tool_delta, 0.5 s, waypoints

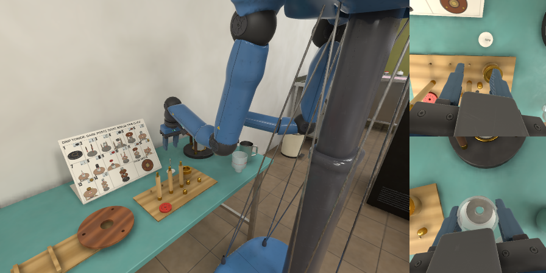R 79 526 1054, -31 90 32, 71 0 70, 57. L -166 470 933, -13 98 17, 79 0 61, 44. Base. Camera 662, 0 41 91, 100 -1 0

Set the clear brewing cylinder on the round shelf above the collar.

R613513449503501494490 L531521577498495512488
